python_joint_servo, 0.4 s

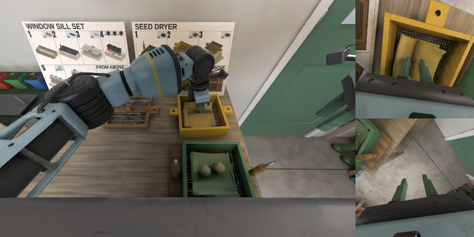R joints 110 76 -58 123 100 -110 -11, 392 -375 187, 0 0 -100, 86 -52 0, 40. L joints 111 -2 -82 65 82 -83 -21, 552 -99 46, 1 -19 -98, -100 -5 0, 23. Torso joints 357. Base. Head 0 54. Camera 205 0 448, 59 0 -81, 0 -100 0
right.servo_j([1.926, 1.329, -1.009, 2.148, 1.752, -1.918, -0.190])
right.gripper.move(0.040)
left.servo_j([1.943, -0.036, -1.437, 1.141, 1.435, -1.449, -0.360])
left.gripper.move(0.023)
torso.move(0.357)
base.move(0.000, 0.000, 0.000)
head.move(0.001, 0.942)

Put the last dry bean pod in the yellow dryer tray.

right.servo_j([1.926, 1.326, -1.010, 2.149, 1.752, -1.919, -0.187])
left.servo_j([2.025, 0.060, -1.399, 1.258, 1.493, -1.526, -0.269])
left.gripper.move(0.027)
